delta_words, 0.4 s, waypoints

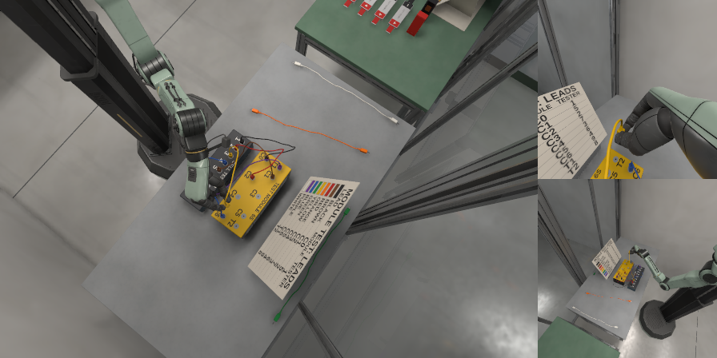R -136 979 148, 46 83 -32, -42 -12 -90, 0, tips 27 42 149, 22 68 150, 8 54 75, -14 52 68. Base. Camera 1289, 0 98 22, 100 0 0

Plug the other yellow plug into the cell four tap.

R right 15 down 87 away 49 tipnear 1 cw 12 tipright 9 open 1t497517495i502485494m500500499r500500499 B500500500
